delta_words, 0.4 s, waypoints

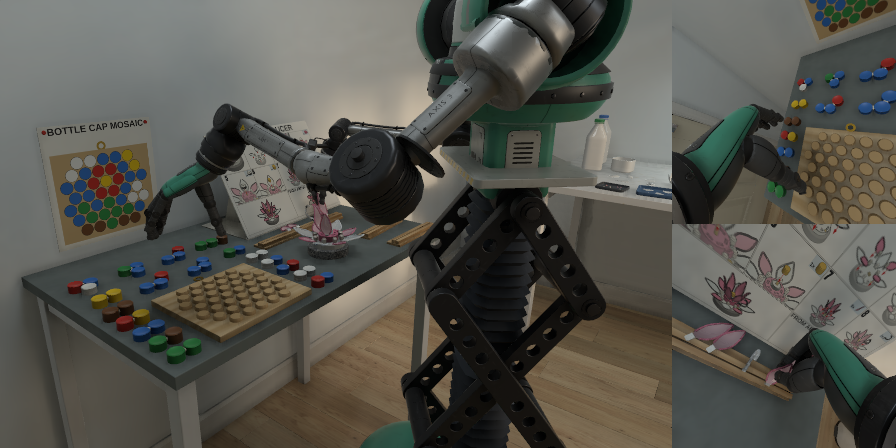R -46 408 1411, 14 99 -10, -75 17 64, 0, tips 15 39 125, 17 52 126, 6 43 71, -10 40 63, -22 40 57. L -270 310 867, 0 100 0, 100 0 0, 96, tips 15 12 123, 21 -106 124, 4 -106 125, -13 -107 122, -28 -104 102. Base. Camera 476, 0 32 95, 100 -1 0

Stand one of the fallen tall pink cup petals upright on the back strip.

R up 3 tipaway 0 open 1t501503499i500497499m500500499r500500500l501500499 L right 0 tipaway 0 B500500500
